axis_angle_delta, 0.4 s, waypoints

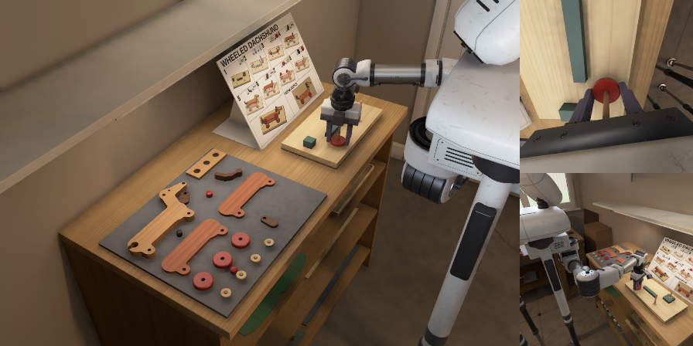R 576 -270 47, 0 0 -100, -97 -25 0, 45. Base. Camera 88 900 956, 42 -64 -64, -84 -54 -1

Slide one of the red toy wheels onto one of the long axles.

position: 0.0 0.0 -0.7; gripper: 3.7
